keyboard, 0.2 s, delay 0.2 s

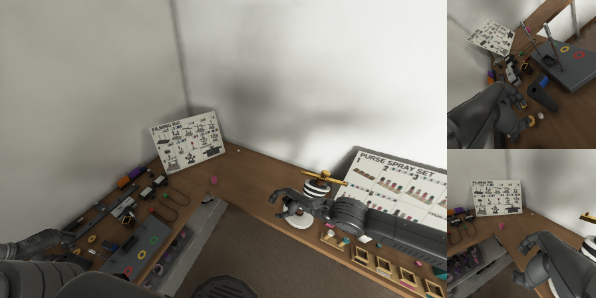R 195 533 273, -57 82 -3, -6 0 100, 41, tips 14 19 124, 24 75 125, 6 74 125, -10 41 66, -22 40 59. L -582 643 161, 0 100 0, -54 0 -84, 23, tips 15 -28 124, 24 -66 125, 6 -66 125, -10 -40 67, -21 -39 60. Base. Head 15 41. Camera 1497, 0 66 75, 100 0 0

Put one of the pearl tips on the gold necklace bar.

L> d2 f20 s1 x1
